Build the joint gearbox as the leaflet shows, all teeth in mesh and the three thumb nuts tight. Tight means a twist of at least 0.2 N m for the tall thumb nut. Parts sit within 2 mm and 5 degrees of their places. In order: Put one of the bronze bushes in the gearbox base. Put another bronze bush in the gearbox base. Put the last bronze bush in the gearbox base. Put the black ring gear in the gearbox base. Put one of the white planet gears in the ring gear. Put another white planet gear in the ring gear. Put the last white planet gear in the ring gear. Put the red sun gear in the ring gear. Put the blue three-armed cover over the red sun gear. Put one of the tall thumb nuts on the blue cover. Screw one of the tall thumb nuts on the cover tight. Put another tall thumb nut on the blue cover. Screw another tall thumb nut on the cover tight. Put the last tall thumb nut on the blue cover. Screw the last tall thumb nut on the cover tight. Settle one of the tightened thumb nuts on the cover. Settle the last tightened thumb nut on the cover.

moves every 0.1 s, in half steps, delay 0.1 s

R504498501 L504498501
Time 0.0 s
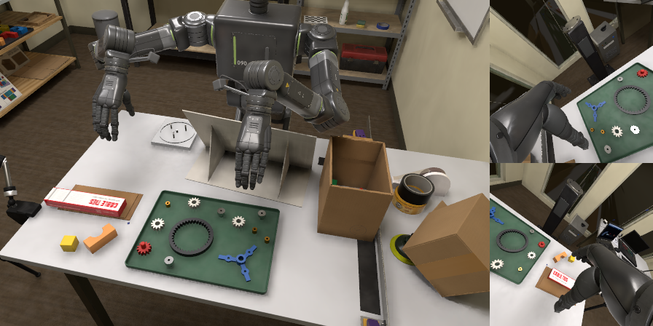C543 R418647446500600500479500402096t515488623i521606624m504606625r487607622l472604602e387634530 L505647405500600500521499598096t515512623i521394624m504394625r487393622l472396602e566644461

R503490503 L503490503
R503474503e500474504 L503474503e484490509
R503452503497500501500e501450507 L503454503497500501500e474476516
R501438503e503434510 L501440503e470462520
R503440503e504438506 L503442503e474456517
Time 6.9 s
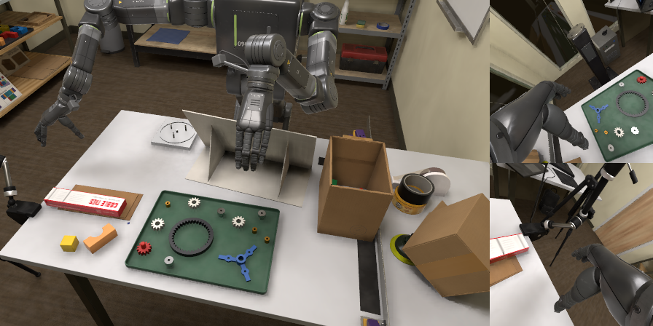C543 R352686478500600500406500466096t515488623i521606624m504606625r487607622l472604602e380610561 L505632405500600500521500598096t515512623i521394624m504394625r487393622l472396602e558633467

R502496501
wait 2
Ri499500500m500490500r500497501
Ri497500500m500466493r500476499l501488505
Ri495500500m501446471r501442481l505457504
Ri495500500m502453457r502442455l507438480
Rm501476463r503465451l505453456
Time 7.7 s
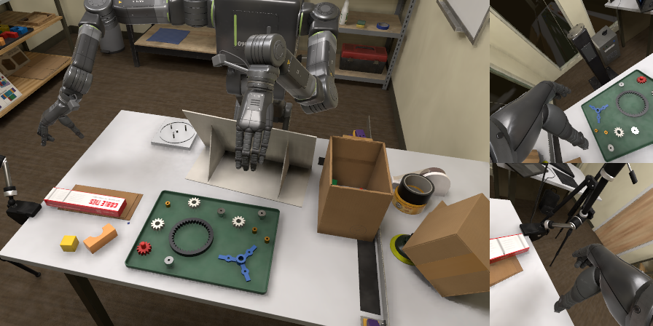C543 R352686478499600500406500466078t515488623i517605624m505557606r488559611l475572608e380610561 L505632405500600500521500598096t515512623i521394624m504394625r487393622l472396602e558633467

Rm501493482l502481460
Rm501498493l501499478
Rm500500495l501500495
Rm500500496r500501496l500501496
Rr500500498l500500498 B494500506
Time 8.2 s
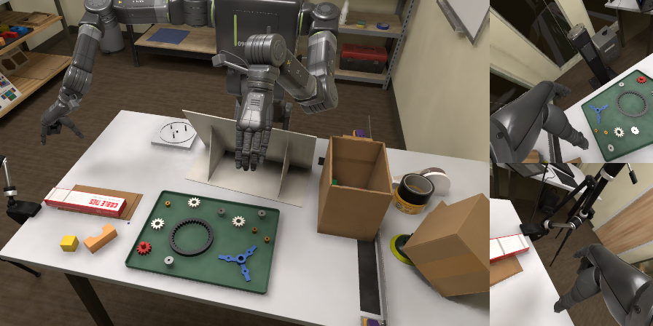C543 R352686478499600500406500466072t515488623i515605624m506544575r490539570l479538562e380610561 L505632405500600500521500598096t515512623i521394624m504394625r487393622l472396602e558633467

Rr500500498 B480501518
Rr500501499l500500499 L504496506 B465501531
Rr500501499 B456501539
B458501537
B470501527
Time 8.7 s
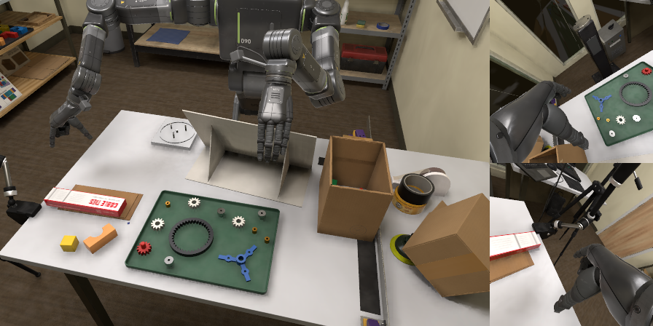C543 R364686478499600500409499458072t515488623i515605624m506543574r490540566l479539560e384610564 L523631419500600500512500599096t515512623i521394624m504394625r487393622l472396602e572634488

B487500513
B498499508
L497508481503500499500 B501499512
B500498523
B498497533
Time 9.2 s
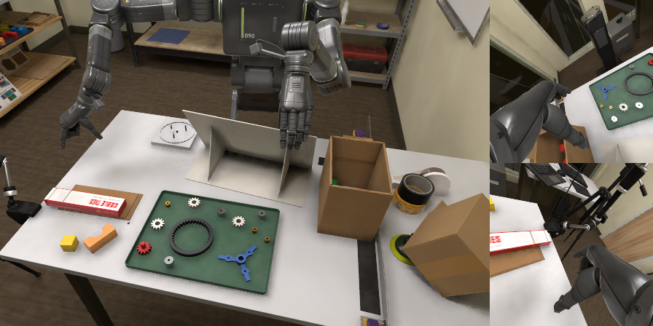C543 R369687473500600501412500453072t515488623i515605624m506543574r490540566l478539559e386610558 L532633423500600501506499600096t515512623i521394624m504394625r487393622l472396602e576633495

B497496542
B496495550
B496494558
R501500498 B496493566
B496493572
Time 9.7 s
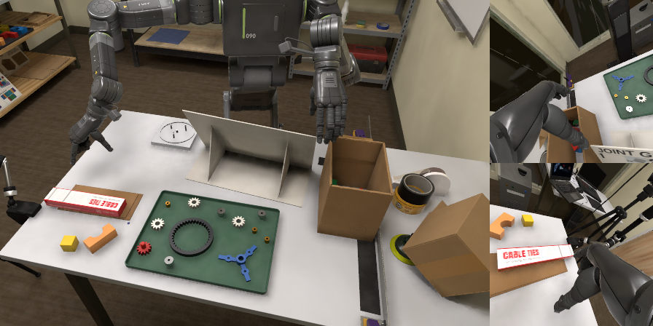C543 R388686451500600500421500438072t515488623i515605624m506543574r490540566l478539559e389610535 L557632430500600501489499599096t515512623i521394624m504394625r487393622l472396602e588633508

L503498503 B496493576
B496492580
B495492582
B495492585
B495492585
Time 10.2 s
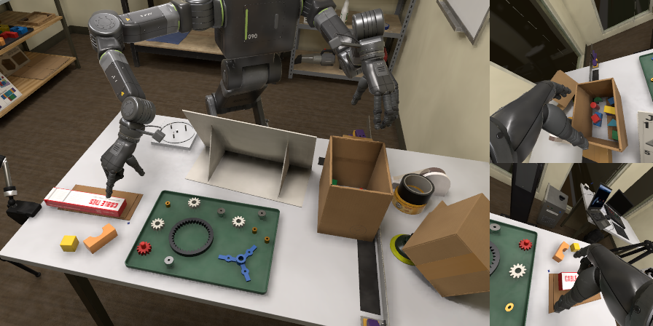C543 R426686421499600500442500418072t515488623i515605624m506543574r490540566l478539559e404610502 L594632449500600501461499592096t515512623i521394624m504394625r487393622l472396602e602633533

B495491585
B495491583
B496492580
B496493576
B496493570
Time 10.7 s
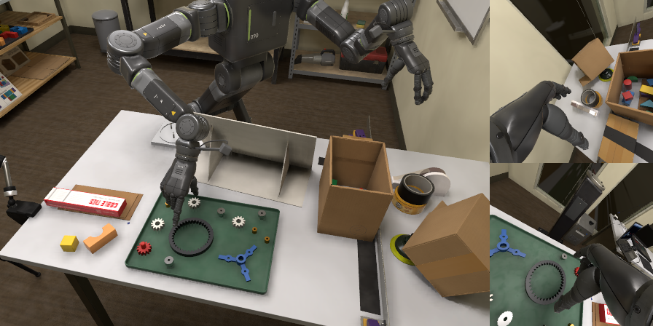C543 R474686402499600500469500405072t515488623i515605624m506543574r490540566l478539559e428610473 L625632478499600500436499576096t515512623i521394624m504394625r487393622l472396602e609633561

B496493565
B496494558
B497495550
B497496542
B498497533
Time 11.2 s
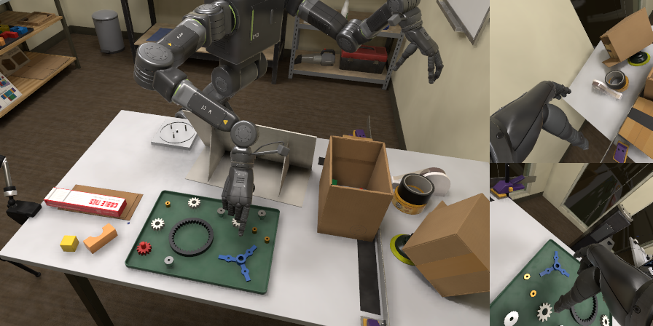C543 R510686398499600500490500401072t515488623i515605624m506543574r490540566l478539559e449610458 L642632505499600500421499561096t515512623i521394624m504394625r487393622l472396602e608633581

B499498524
B499499514
hold
hold
hold
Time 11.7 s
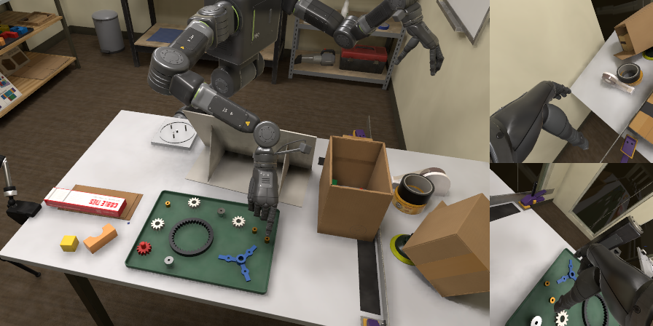C543 R520686398499600500496500400072t515488623i515605624m506543574r490540566l478539559e454610456 L646632513499600500417499556096t515512623i521394624m504394625r487393622l472396602e607633586

hold
hold
hold
R500512504500494500500t500501500i500496501
R502532505500488500500t500506502i500488502
R506558507500482500500t500511501i500483501
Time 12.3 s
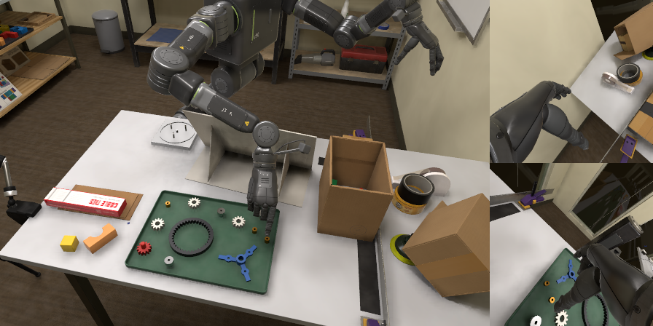C543 R520688399499600500498500400069t515489623i515602624m506543574r490540566l478539559e454610456 L645632513499600500417499556096t515512623i521394624m504394625r487393622l472396602e607633586

R509572506500480500500t500515501i500486501
R507572505500480500500i500489500
R503558503500486500500t500510500i500488500
R500538504499490497500t500511500i500489500
R500522504t500511500i500488500
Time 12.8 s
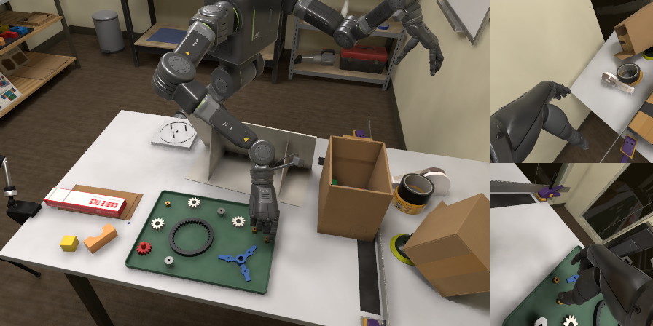C543 R522703399499600500512500401039t515507625i515579626m506543574r490540566l478539559e458614455 L645632513499600500417499556096t515512623i521394624m504394625r487393622l472396602e607633586

R499510504t500510500i500494500
R499506502t500509500i500494500
Rt500510500i500496500
R499498502t500503499i500493499r500500499
Rt501514496i502483495m500500498r500500497l500501498
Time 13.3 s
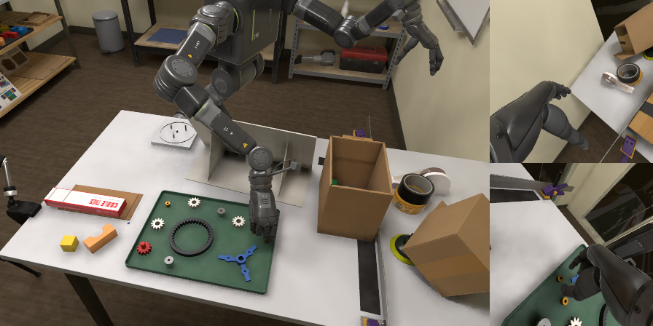C543 R522706399500600500514500401018t515523625i515569626m506543574r490540566l478539559e459615455 L645632513499600500417499556096t515512623i521394624m504394625r487393622l472396602e607633586

Rt500501500i500499500m500501500r499500500l501500500
Rt500508499i500495499m500500499r500500499l501500499
R500502504499498502500t499495502i499508502m500500501r500500501l500500501
R500512504t499498501i499506501r500500501l500500501
R500524504
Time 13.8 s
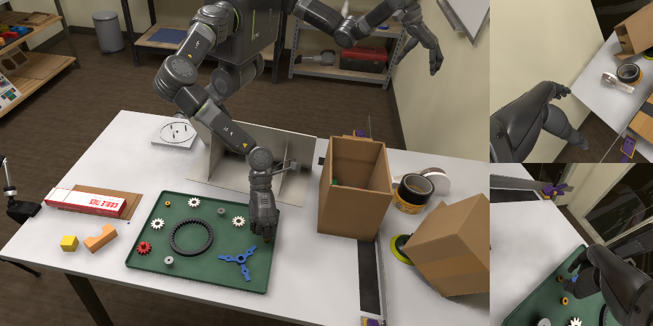C543 R522707399500600500514500401010t515528624i516563625m506544574r490540565l479539559e459615455 L645632513499600500417499556096t515512623i521394624m504394625r487393622l472396602e607633586

R501530503t500499500
R501530503e523508496
R501524503
R501518503
R499512504
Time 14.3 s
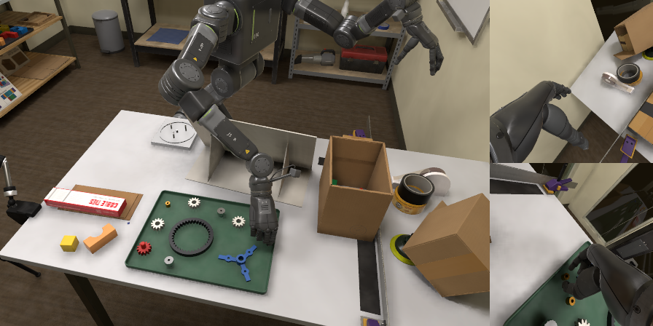C543 R522714399499600500514500401014t515526624i515567625m506544574r490540566l479539560e463617454 L645632513499600500417499556096t515512623i521394624m504394625r487393622l472396602e607633586

hold
hold
hold
R499498502t500505500i500495500
hold
Rt500505500i500495500
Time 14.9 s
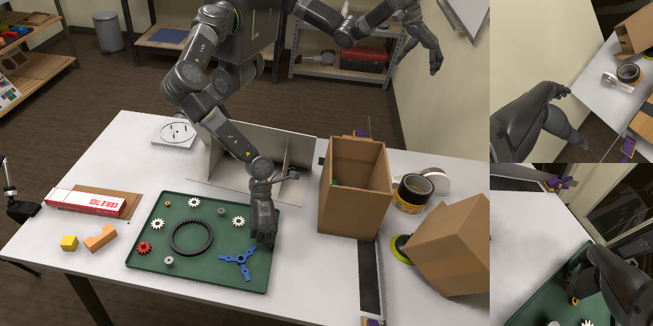C543 R522715400499600500514500401010t515529624i515565625m506544574r490540566l479539560e463618454 L645632513499600500417499556096t515512623i521394624m504394625r487393622l472396602e607633586

Rt500504500i501495500
Rt500504500i501495500
Rt500504500i501495500
Rt500503499i500497499
Rt501507497i501493497m500500498r500500498l500500498
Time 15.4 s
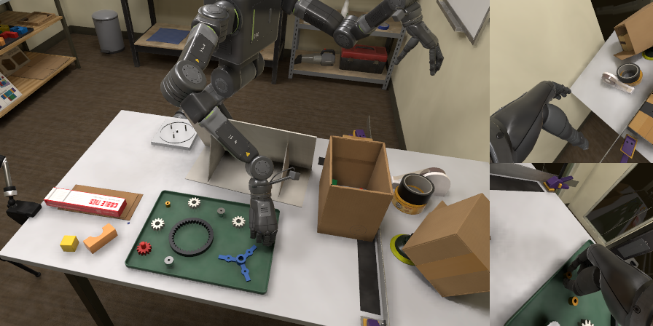C543 R522715400499600500514500401004t515533625i516560626m506544574r490540566l479539560e463618454 L645632513499600500417499556096t515512623i521394624m504394625r487393622l472396602e607633586

Rt501511496i501489496m500500497r500500497l501500497
R499496502m500500497r500500497
Rt501511497m500500497r500500497l501501497
R499484502m500500497r500500497
R499466502500498500500m500500497r500500497l500500498
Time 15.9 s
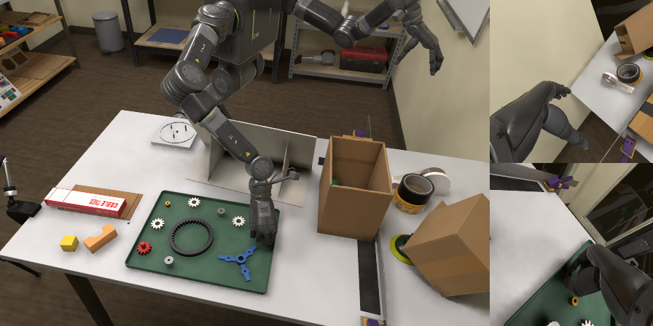C543 R522715399499600500515500401002t515534624i516558625m506544570r490540562l479540556e463618454 L645632513499600500417499556096t515512623i521394624m504394625r487393622l472396602e607633586

R499438504500494500500i502490496m500500497r500500497l500500498
R494410509500488500500
R480404522500472500500m500500497r500501497l500501498
R456418545500450500500
R437444565501434498500m500500497l500501498
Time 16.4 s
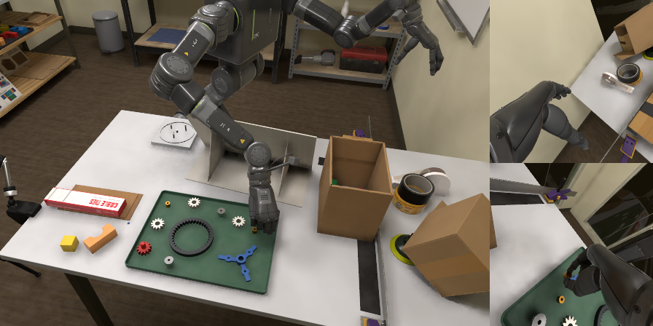C543 R520699402499600499526500404002t515534624i516558625m506544566r490540558l479541553e448612458 L646632513499600500417499556096t515512623i521394624m504394625r487393622l472396602e607633586

R426462576503426499500
R431474576503426499500i501490497m500501498r500501499l500501499
R437478572500428500500
R441480567500432500500
R440480564500434500500r499502499
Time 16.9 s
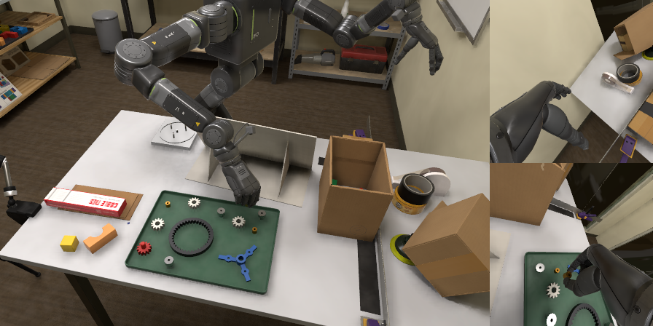C543 R504691418499600499575500434003t515534624i516559625m507545563r490542556l478542551e424610472 L645632513499600500417499556096t515512623i521394624m504394625r487393622l472396602e607633586

R440480564503436499500e443502555
R436480569503434499500e446514558
R431480574503428499500
R430478577501424498500
R430476577501422498500
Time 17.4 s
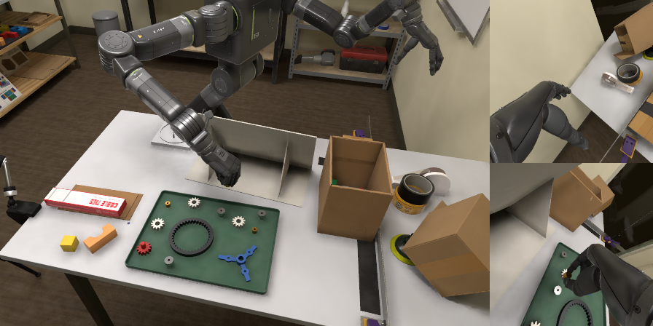C543 R489687433500600499599500483003t515534624i516559625m507545563r490543556l478542551e411612486 L645632513499600500417499556096t515512623i521394624m504394625r487393622l472396602e607633586

R434478573503426499500
R436480567502432501500
R455486547502452501500
R478492523
hold
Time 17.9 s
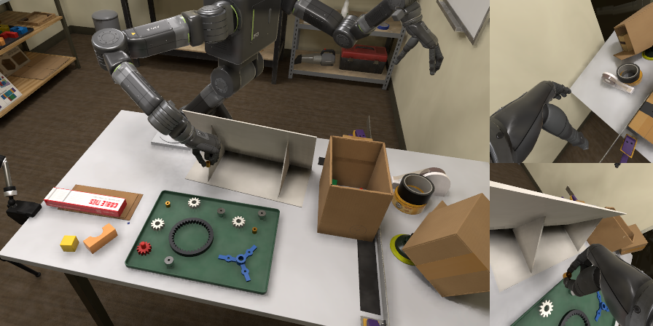C543 R476682448502600499594499533003t515534624i516559625m507545563r490543556l478542551e406614494 L645632514499600500417499556096t515512623i521394624m504394625r487393622l472396602e607633586

R499498502
hold
B500500499
B498498491
B495494478
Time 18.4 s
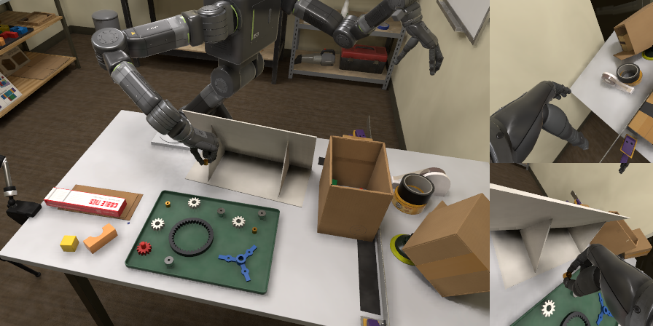C543 R474682448501600500594499533003t515534624i516559625m507545563r490543556l478542551e405614495 L645632512499600500418499557096t515512623i521394624m504394625r487393622l472396602e607633585

B491490463
R496500500 B488488451
B485485439
B484483431
B482482426
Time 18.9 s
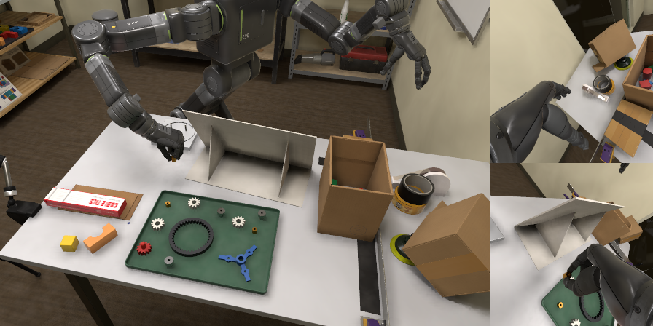C543 R440683455501600500599499515003t515534624i516559625m507545563r490543556l478542551e381614513 L619632486499600500430499571096t515512623i521394624m504394625r487393622l472396602e596633564

B482482424
B481481422
B482482425
B483483430
B486485439
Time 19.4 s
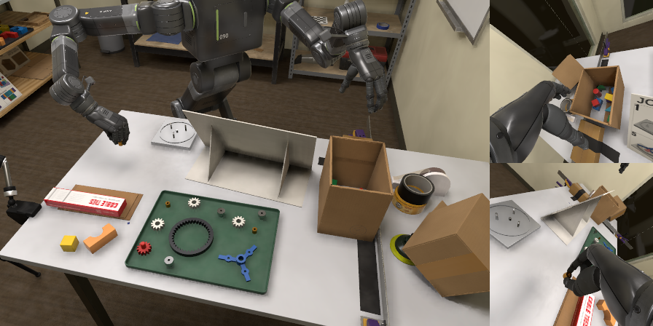C543 R395683475501600499599499488003t515534624i516559625m507545563r490543556l478542551e354614547 L576632457500600501451499587096t515512623i521394624m504394625r487393622l472396602e575633539

B488487448
B491491462
B494494476
B498497490
hold
